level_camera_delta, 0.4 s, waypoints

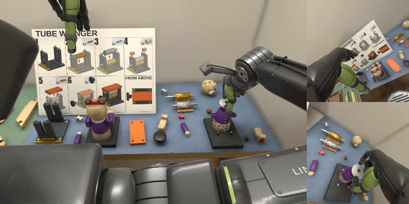R 226 439 540, 1 100 -1, 15 1 99, 24, tips 17 20 107, 17 73 108, 7 44 64, -10 42 58, -22 41 52. L -158 185 459, 0 100 0, 4 0 -100, 96, tips 15 12 123, 21 -106 124, 4 -106 125, -13 -107 122, -28 -104 102. Camera 546, 0 62 78, 100 0 0

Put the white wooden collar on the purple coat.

R500507500500500500485t500505499i501496498m500500500r500500500l501499501 L500500500
